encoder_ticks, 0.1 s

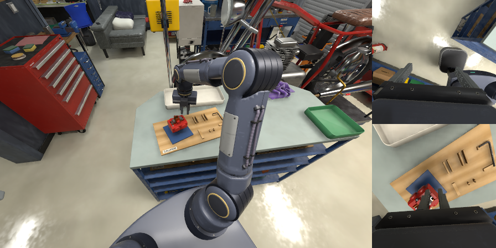R joints -9 24 -17 91 -15 63 36, 479 -288 134, 0 0 -100, -59 -81 0, 20. L joints 12 -5 -1 93 -20 88 -13, 335 380 286, 0 0 -100, 0 -100 0, 110. Torso joints 530. Base. Head -30 51. Camera 38 -38 658, 54 -32 -78, -50 -87 0
1945,2327,1852,3088,1883,2770,2454,20,2183,1988,2040,3101,1825,3053,1903,110,530,0,0,2048,1706,2628

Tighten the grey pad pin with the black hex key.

1960,2310,1779,3102,1911,2751,2650,20,2183,1988,2040,3101,1825,3053,1903,110,530,0,0,2048,1706,2628
